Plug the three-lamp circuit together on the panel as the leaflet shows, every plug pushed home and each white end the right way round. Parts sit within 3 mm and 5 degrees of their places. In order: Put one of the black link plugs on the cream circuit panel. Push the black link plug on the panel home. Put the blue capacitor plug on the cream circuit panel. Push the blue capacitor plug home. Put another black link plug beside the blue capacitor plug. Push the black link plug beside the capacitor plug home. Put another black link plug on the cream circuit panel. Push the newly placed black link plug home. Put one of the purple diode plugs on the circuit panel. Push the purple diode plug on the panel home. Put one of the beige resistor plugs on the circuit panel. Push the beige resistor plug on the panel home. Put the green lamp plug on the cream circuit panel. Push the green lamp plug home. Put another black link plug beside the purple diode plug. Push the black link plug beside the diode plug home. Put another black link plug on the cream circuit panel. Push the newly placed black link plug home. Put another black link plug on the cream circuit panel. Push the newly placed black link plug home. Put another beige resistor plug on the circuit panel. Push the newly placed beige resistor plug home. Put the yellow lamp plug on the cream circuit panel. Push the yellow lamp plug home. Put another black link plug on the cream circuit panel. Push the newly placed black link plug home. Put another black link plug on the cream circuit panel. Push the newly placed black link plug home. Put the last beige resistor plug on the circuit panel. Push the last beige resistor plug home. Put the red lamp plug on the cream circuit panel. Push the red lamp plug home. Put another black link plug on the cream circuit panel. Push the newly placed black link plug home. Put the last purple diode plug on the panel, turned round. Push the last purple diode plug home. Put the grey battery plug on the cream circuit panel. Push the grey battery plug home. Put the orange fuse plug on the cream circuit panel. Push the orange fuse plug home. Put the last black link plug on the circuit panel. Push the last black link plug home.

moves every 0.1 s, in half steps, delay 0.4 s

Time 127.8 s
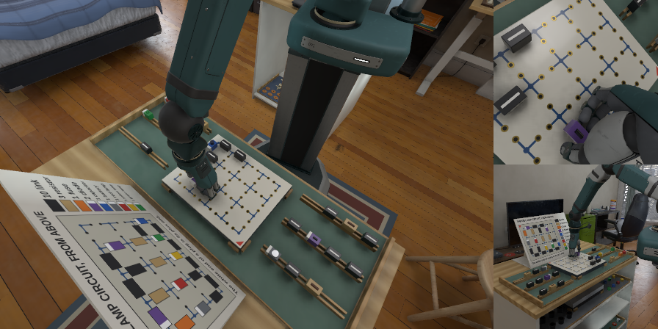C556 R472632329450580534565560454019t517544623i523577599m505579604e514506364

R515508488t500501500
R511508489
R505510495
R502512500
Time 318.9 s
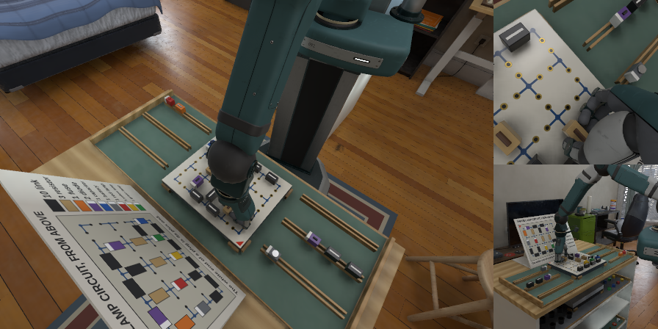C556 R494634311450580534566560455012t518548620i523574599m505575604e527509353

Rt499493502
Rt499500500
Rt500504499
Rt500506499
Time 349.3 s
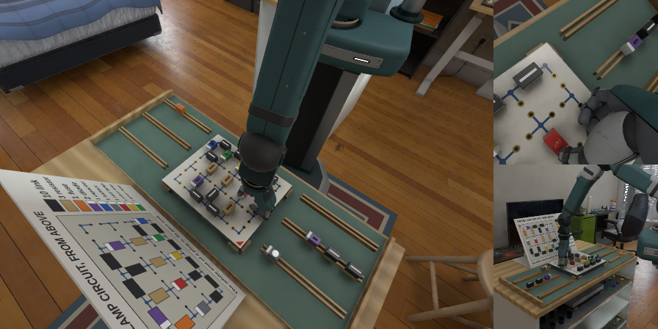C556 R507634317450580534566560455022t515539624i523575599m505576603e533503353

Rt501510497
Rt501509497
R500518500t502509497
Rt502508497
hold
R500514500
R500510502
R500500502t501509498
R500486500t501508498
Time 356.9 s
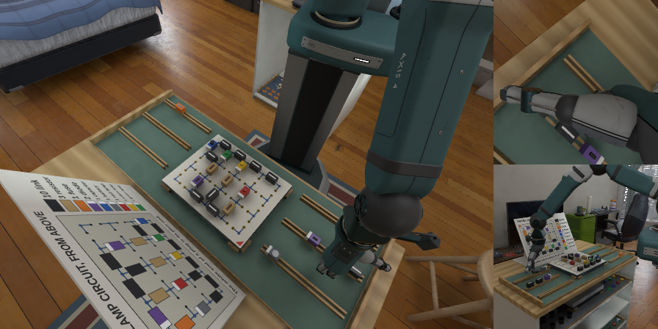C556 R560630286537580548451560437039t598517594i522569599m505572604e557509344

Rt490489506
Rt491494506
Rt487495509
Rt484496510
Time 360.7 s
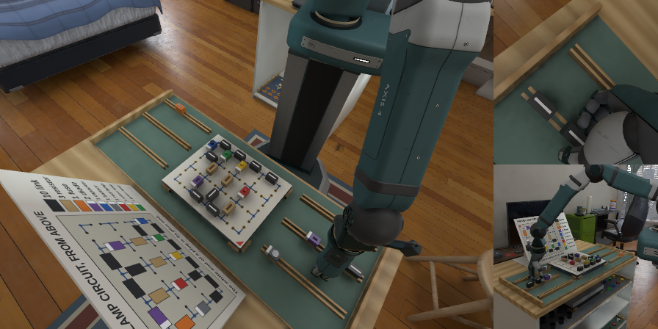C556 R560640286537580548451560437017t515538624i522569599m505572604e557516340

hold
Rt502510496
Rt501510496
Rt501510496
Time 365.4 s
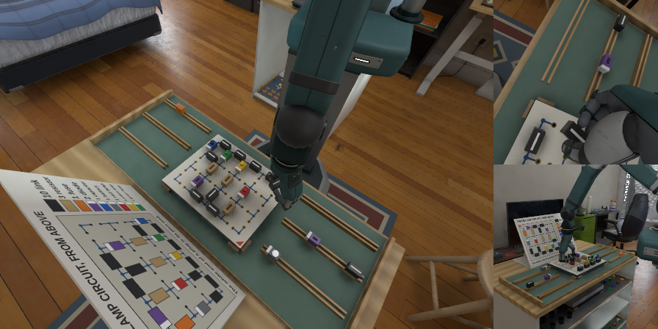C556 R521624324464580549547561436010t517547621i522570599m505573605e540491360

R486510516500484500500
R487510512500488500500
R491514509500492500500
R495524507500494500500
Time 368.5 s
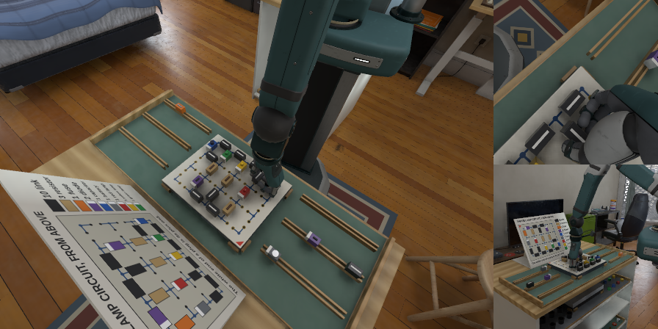C556 R513634332452580537563560451010t517547621i522570599m505573605e534496358

Rt499492502i500499500m500499500
Rt500490503i500499500m500499500
Rt500489503i500501500m500501500
Rt499491502i500501500m500501500
Rt499497501
Rt499500500
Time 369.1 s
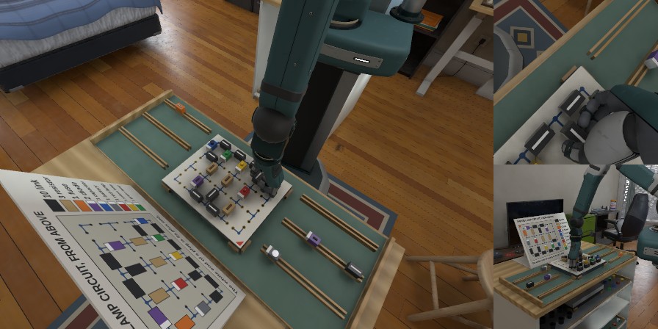C556 R513635332452580537563560451013t516544622i522570599m505573605e534497358

Rt499502500
hold
Rt500502500
hold
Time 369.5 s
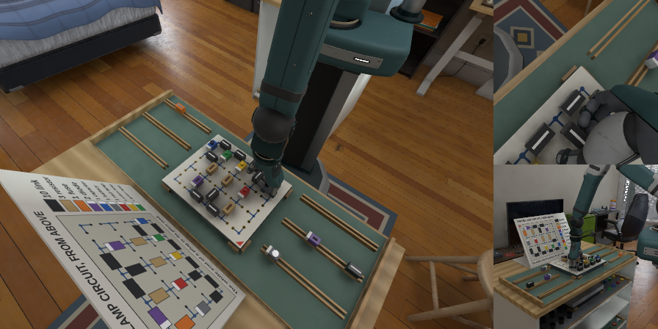C556 R513635332452580537563560451021t515536625i522571599m505574605e534497358

hold
R500506500
R502502500
R502498500
R500492500
R504490498
R507494495
R515500490
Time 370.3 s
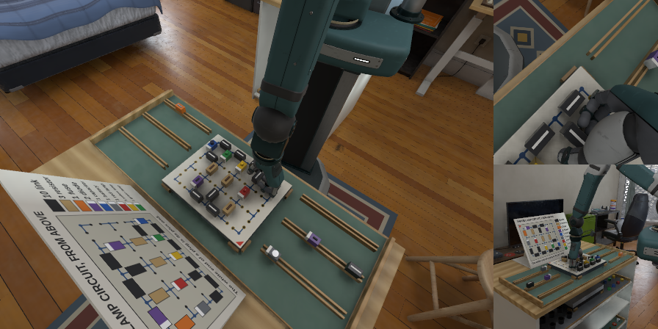C556 R513633332452580537563560451020t515537625i522571599m505574605e534496358

R520504485
R518506486
R515508488
R509510495
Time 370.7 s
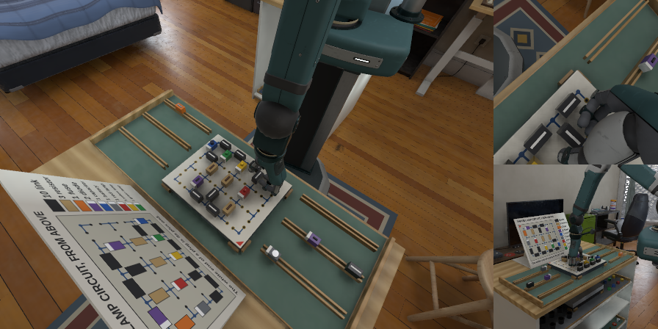C556 R514631331452580537563560451020t515537625i522571599m505574605e536494359

R504512498
R500514500
R500514500
R500516500
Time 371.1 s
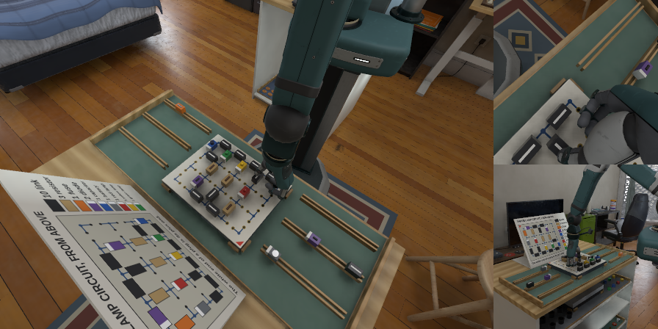C556 R518630329452580537563560451020t515537625i522571599m505574605e538494358

R502518500
R500518500t500499499
R500518502t499498500
R498518502
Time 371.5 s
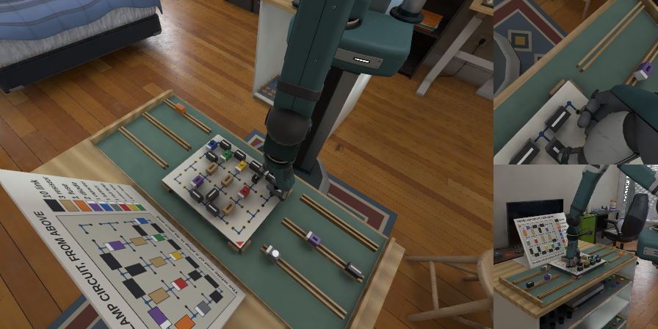C556 R518632328452580537563560451020t515537625i522571599m505574605e538495357

R498520500t500502499
R498520500t501504499
R498520502t502508498
Rt503512497
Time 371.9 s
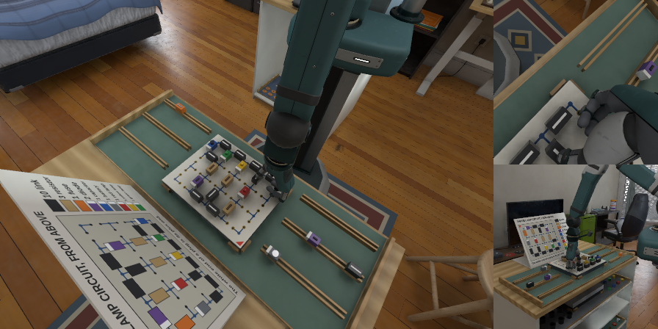C556 R519634329452580537563560451024t514533625i522571599m505574605e538496356

Rt504513497
R500514502t504513497
Rt504513496
Rt504513496
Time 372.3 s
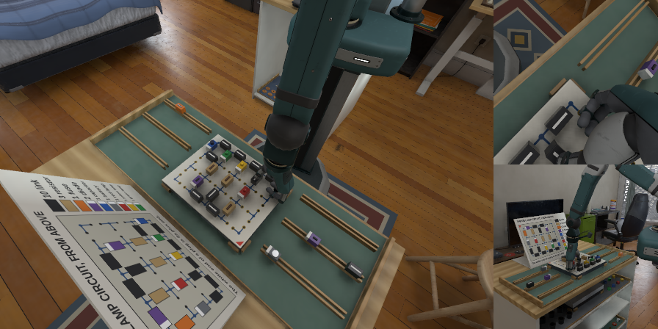C556 R518635328452580537563560451023t514534624i522571599m505574605e537497356

Rt503513497
Rt502507498
Rt502504499
R500512502
R500506502
R498498502t501505499
R500488502
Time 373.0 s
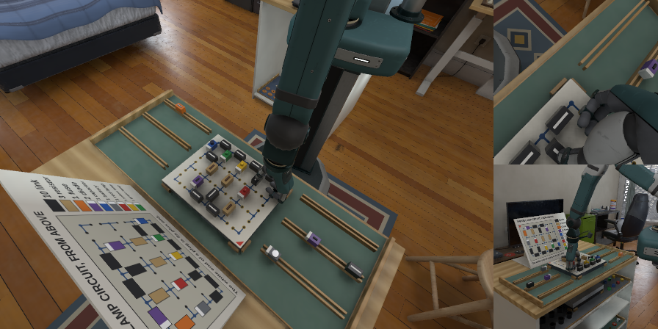C556 R518635328452580537563560451022t515535625i522571599m505574605e537497356

R500480500
R500478500t499501500
R500482500t498501500
R502486498500498500500
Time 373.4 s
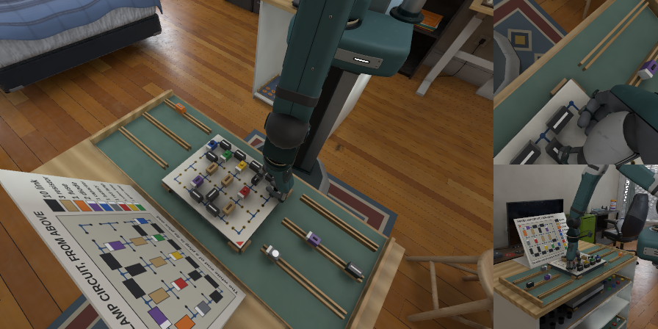C556 R518633329452580537563560451017t516540624i522571599m505574605e538495357

R503492496500496500500
R505498493500492500500
R507502491500488500500
R511506489500486500500
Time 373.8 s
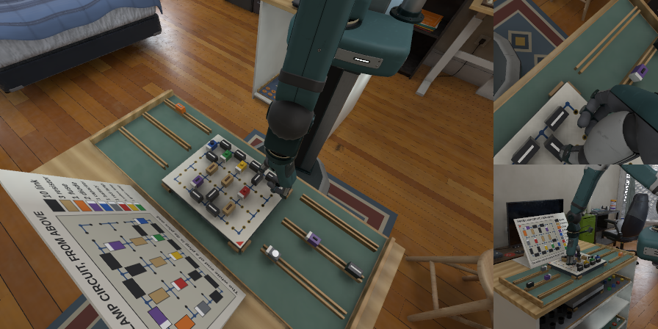C556 R519627329452580536563560451016t515541624i522571599m505574605e539491360

R512510486502484500500
R514510482502480500500
R516510480500474500500
R517508478500472500500
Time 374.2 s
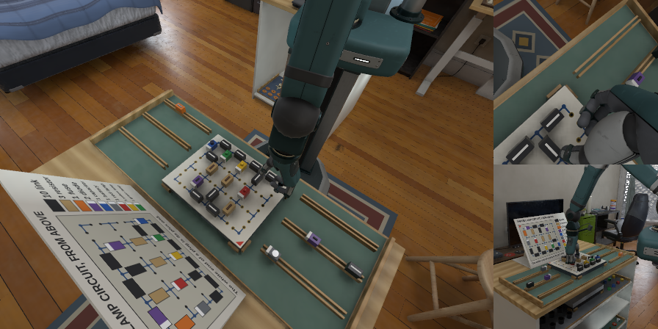C556 R521625326448580531568560458016t515541624i522571599m505574605e541490360

R519508475500470500500
R521508475500468500500
R521506473500468500500
R521506475498468500500
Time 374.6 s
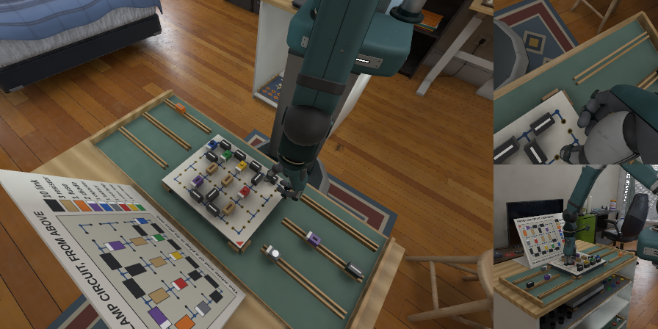C556 R524625321443580521575560473016t515541624i522571599m505574605e544492358

R523510477500468500500
R523508477500466500500
R519506475500466500500
R519508473500468500500
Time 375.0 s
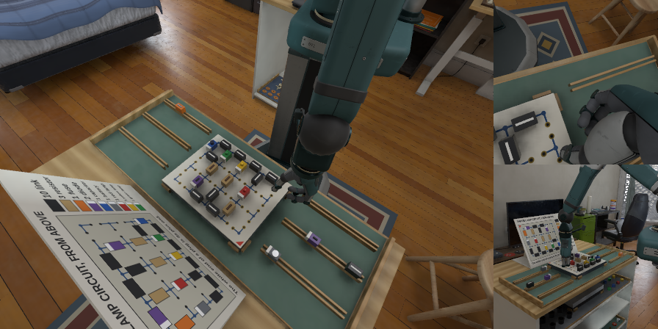C556 R529625315440580506579560492016t515541624i522571599m505574605e547492356

R519510475500468500500
R521508473500466500500
R521508473500466500500
R519508475500468500500
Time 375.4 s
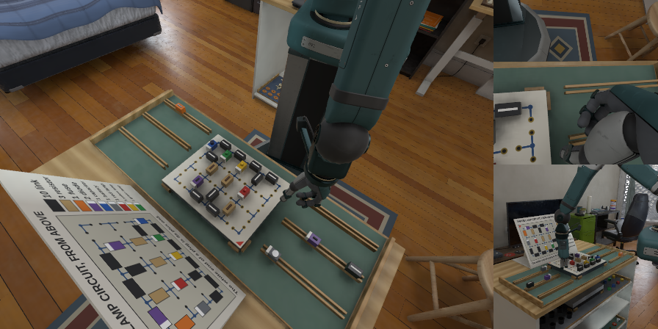C556 R533625309440580491579560512016t515541624i522571599m505574605e551494354

R519508475498468500500
R519508475498468500500
R519508473500468500500
R517508476500468500500
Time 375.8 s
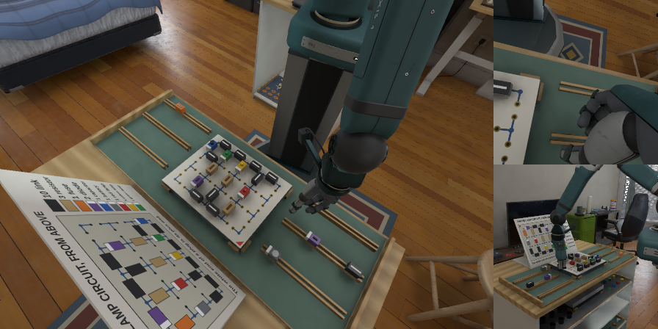C556 R537625303444580478574560530016t515541624i522571599m505574605e554495353

R517510478500470500500
R518510480500472500500
R514508480500476500500
R510508483500480500500
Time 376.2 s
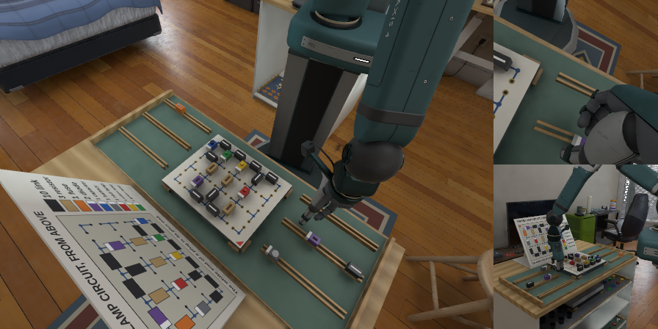C556 R541625297451580465565560547016t515541624i522571599m505574605e556496351

R510508487500482500500
R509510491500486500500
R505514491500490500500
R503522494500494500500
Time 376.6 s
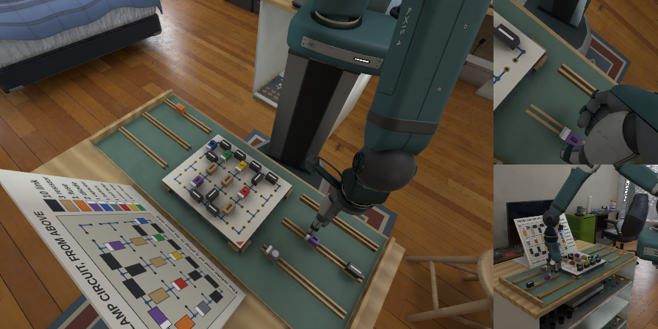C556 R545626292459580455554560559016t515541624i522571599m505574605e558498350

R501528496500496500500
R502532498
R502536500
R500532500
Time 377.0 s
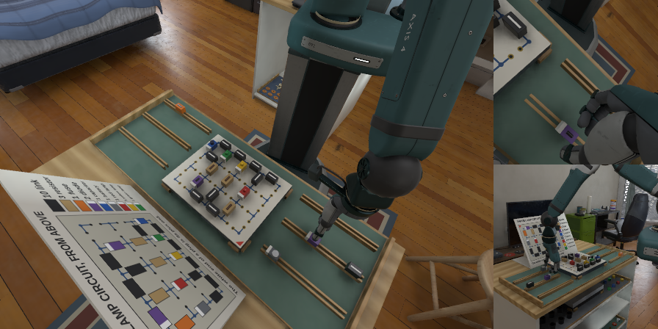C556 R546627290462580453550560563016t515541624i522571599m505574605e559500349

R500526500
R500520500
R500514500
hold
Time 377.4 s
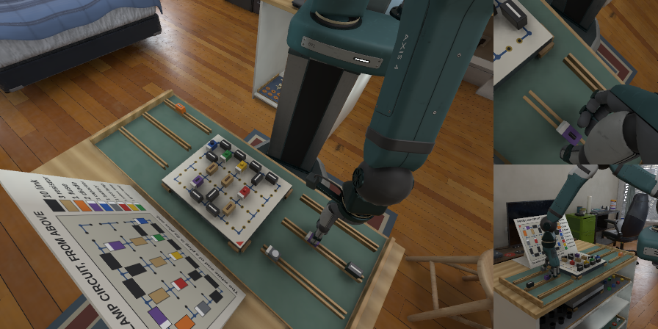C556 R547633290463580453549560563016t515541624i522571599m505574605e559504346

hold
hold
Rt500496500
hold
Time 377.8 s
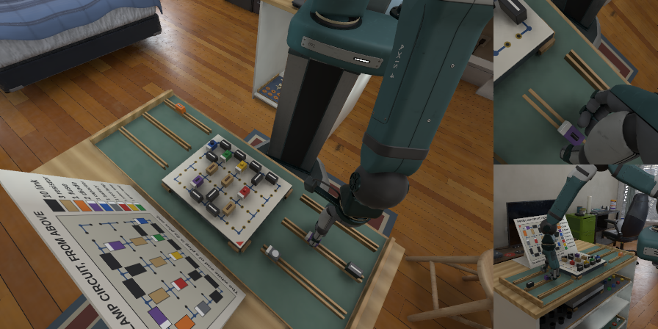C556 R547635290463580453549560563016t515541624i522571599m505574605e559505346

Rt501496501
Rt501497501
hold
Rt500499500
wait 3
R500510500
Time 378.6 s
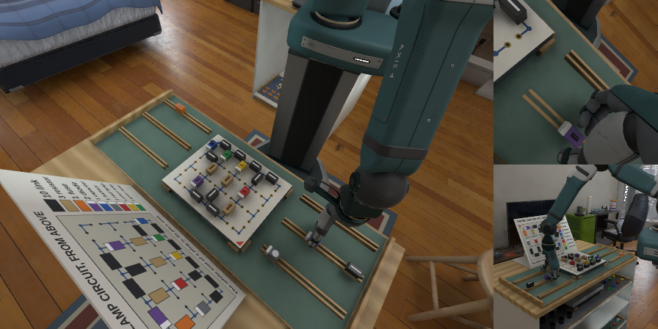C556 R547635290463580453549560563022t515536624i522571599m505574605e559505346

R498512500500498500500
R498516500
R500522500
R500524500
R500524500
R498522500
R498518500
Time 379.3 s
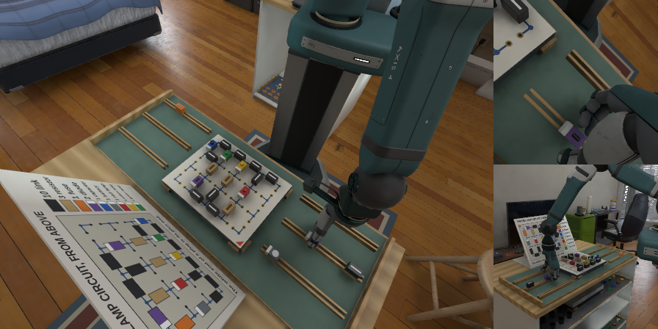C556 R547636290463580452549560563022t515535624i522571599m505574605e559506345

hold
R498508498
hold
R498508498
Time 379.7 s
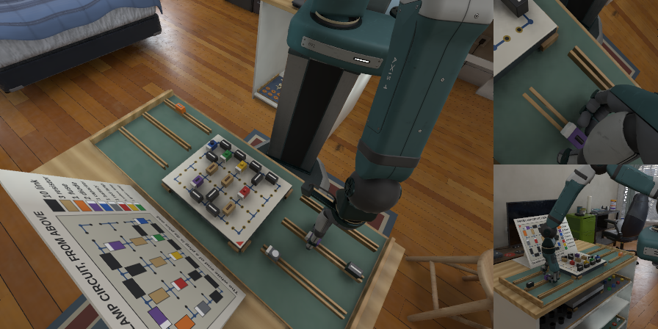C556 R546640290463580452549560563022t515535624i522571599m505574605e558509344

hold
hold
hold
Rt501510497
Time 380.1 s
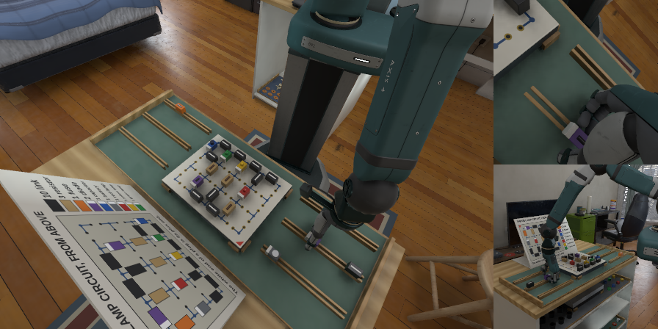C556 R546640289463580452549560563022t515535624i522571599m505574605e558509344

hold
Rt501510497
Rt502509496
Rt502509496
Rt502509496
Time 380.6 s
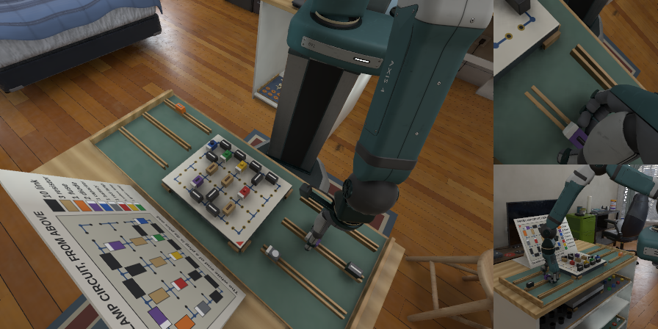C556 R546640289463580452549560563017t516540623i522571599m505574605e558509344

Rt502509496i500499500m500499500
Rt502509495
hold
hold
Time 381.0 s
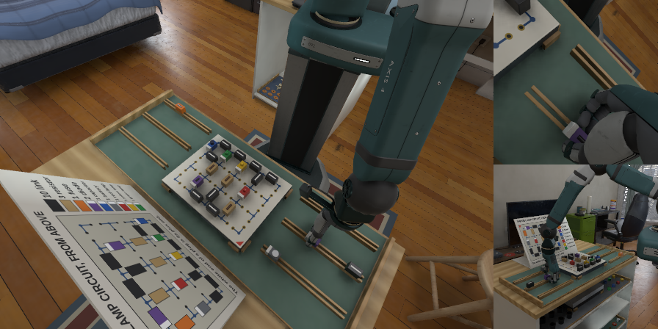C556 R546640289463580452549560563011t517547621i522571599m505575605e558509344

hold
R500506500
R500504500
R500502500
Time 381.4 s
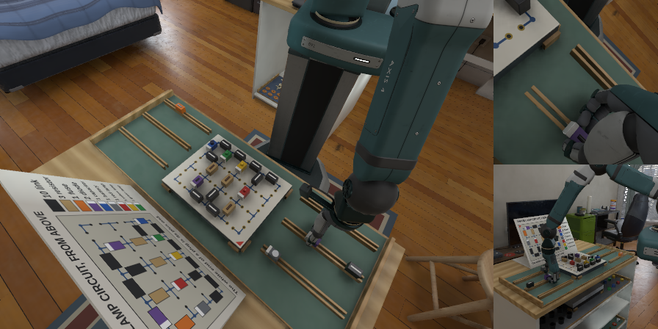C556 R546640289463580452549560563011t517547620i522572599m505575605e558509344

R500498500
R500492500
R500488500
R500484500
R500480500
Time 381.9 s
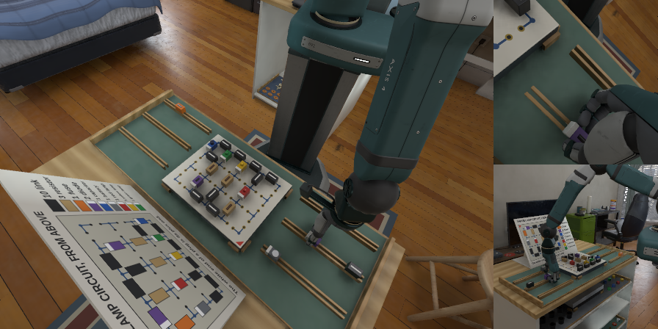C556 R546639289463580452549560563011t517547620i522572599m505575605e558508344

R498478500500502500500
R498478500500506500500
R496480500500510500500
R494482501500514500500
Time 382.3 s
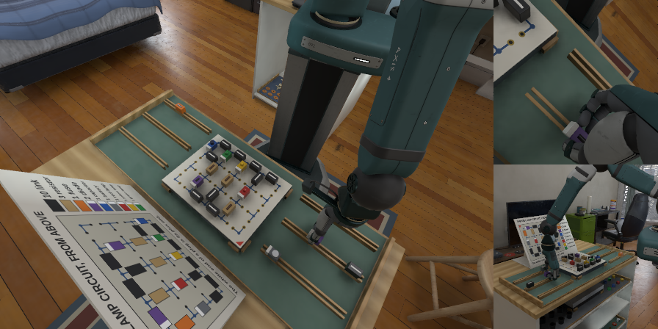C556 R546634289463580452549560563011t517547620i522572599m505575605e558504346

R492486503500518500500
R490490501500522500500
R486494502500526500500
R484500502500530500500
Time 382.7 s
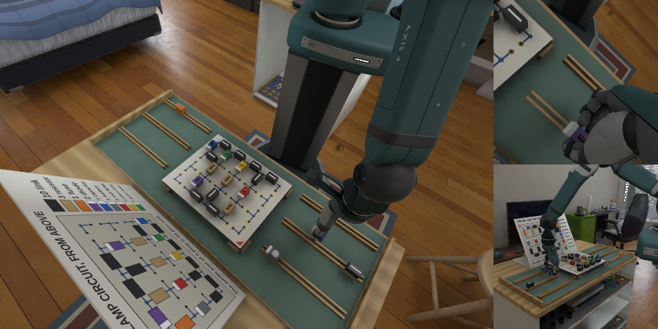C556 R545627290460580455553560560011t517547620i522572599m505575605e558500349

R484504502500534500500
R484506502500536500500
R484508502500536500500
R484508502500534500500
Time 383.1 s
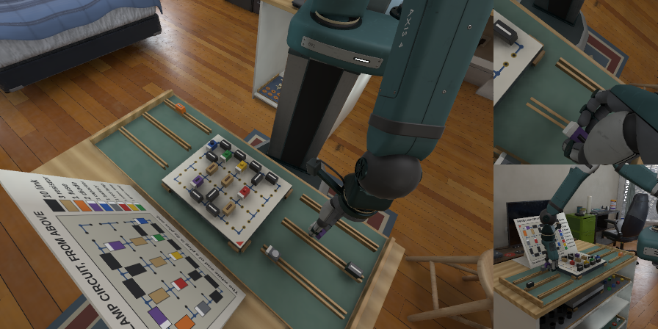C556 R543624290453580462562560550011t517547620i522572599m505575605e557499350

R484508502500534500500
R482508502500536500500
R482508502500536500500
R482508502500536500500
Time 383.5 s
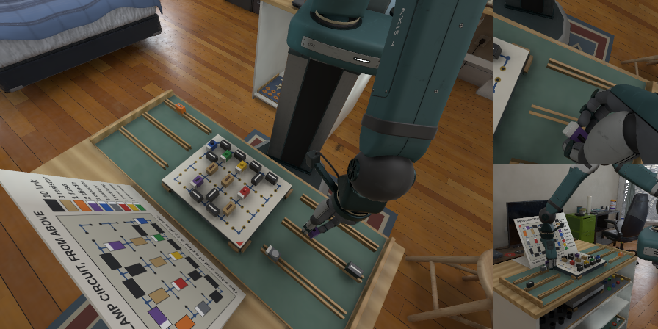C556 R539623291445580476573560531011t517547620i522572599m505575605e555499349

R482508502500536500500
R482508500500536500500
R482508500500536500500
R482508502500536500500
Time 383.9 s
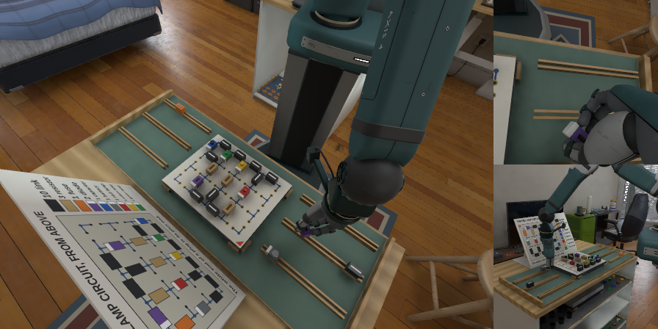C556 R535623292440580492579560510011t517547620i522572599m505575605e553501349

R480506502500536500500
R480506502500536500500
R482508502500536500500
R482508504500536500500
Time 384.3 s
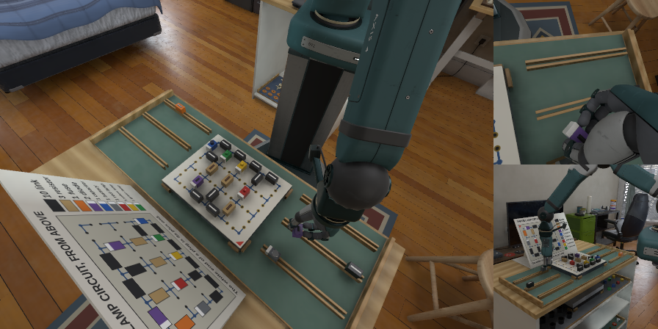C556 R531624293440580509579560488011t517547620i522572599m505575605e550502348

R480508504500536500500
R480508502498534500500
R478508503498534500500
R480506502500536500500
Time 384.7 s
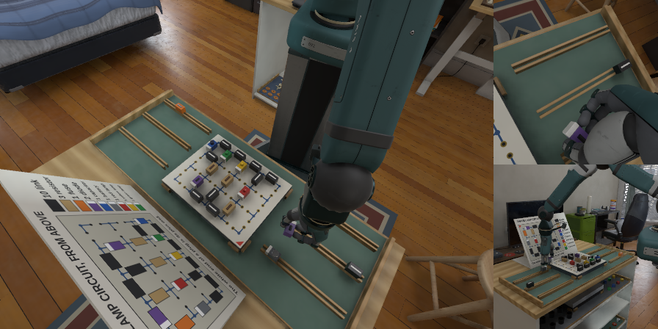C556 R527623295446580527571561464011t517547620i522572599m505575605e547503348

R480506502500536500500
R478508503500536500500
R478508503500536500500
R478508503500536500500
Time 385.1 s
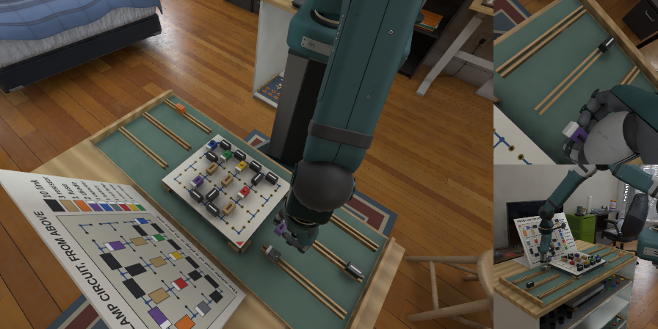C556 R523623296455580541559560446011t517547620i522572599m505575605e544504349

R478508505500536500500
R480508504500536500500
R480508504500534500500
R478508503500534500500
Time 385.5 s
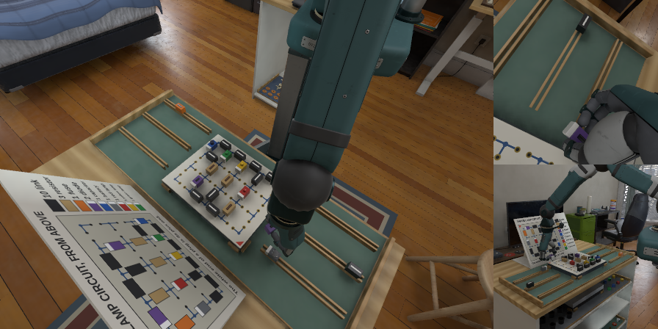C556 R518623297468580552541560432011t517547620i522572599m505575605e540505349

R478508503500536500500
R478510505500536500500
R479508507500536500500
R478508505498536500500
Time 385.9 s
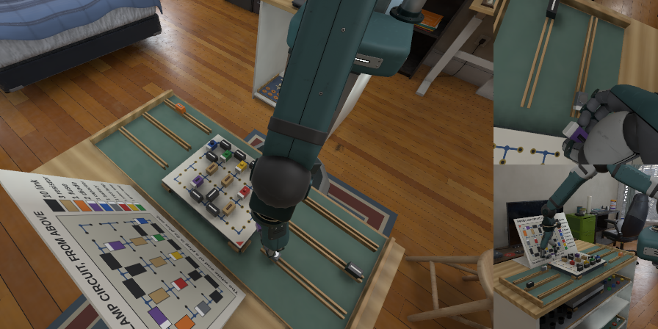C556 R515623298481580558524561424011t517547620i522572599m505575605e537506350

R478508505498536500500
R479508507500536500500
R479508507500536500500
R478508505500534500500
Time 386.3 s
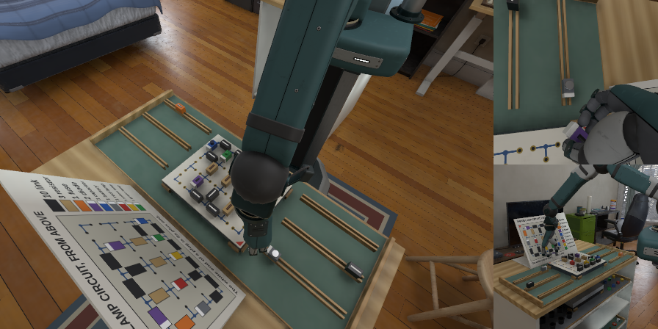C556 R510624299500580560499560420011t517547620i522572599m505575605e533507351

R481506506500534500500
R481506506500532500500
R483506506500530500500
R484508504500526500500
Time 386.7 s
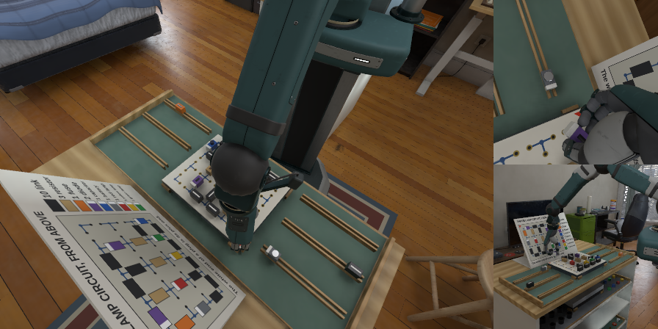C556 R507624300515580559480560423011t517548620i522572599m505575605e530507352

R486508504500522500500
R488510503500518500500
R492514503500514500500
R494520503500508500500
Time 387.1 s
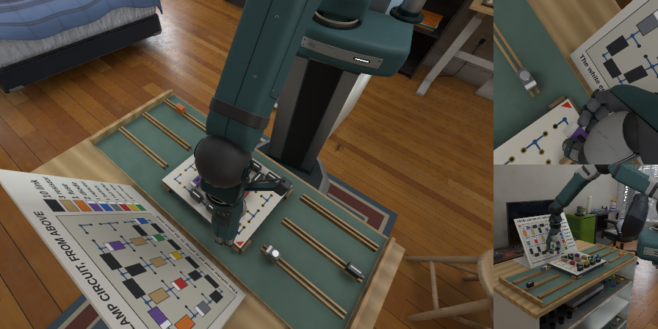C556 R503623301529580553462561430011t517548620i522572599m505575605e527507354

R496526500500504500500
R498532500
R500536500500502500500
R500532500
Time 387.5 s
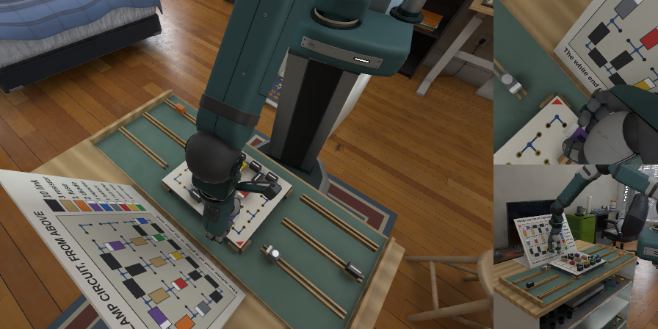C556 R501625301535580549453561436011t517548620i522572599m505575605e526508354

R500528502
R500520502
R500514500
hold
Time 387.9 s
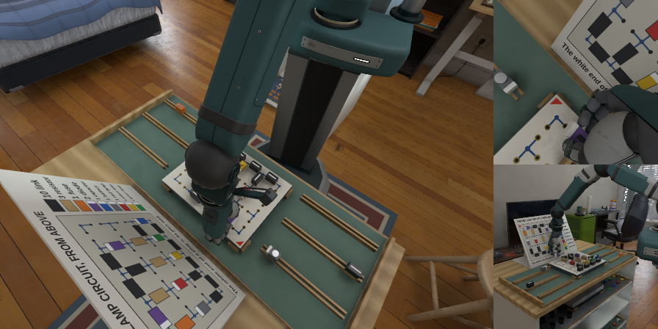C556 R501630301536579549452561437011t517548620i522572599m505575605e525512353

hold
hold
R500508500
R500508498500502500500
